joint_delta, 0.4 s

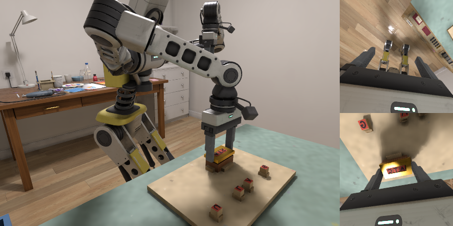R joints -52 123 33 97 -71 66 -125, 441 -366 55, 0 0 -100, -49 -87 0, 76. L joints 99 22 -64 108 -71 115 -88, 337 57 259, 0 0 -100, 0 -100 0, 110. Torso joints 331. Base. Camera 481 -883 329, -32 90 -31, 94 33 -1

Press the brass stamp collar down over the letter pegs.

R489502498498497488500489 L500500500499499500499500 B500500500
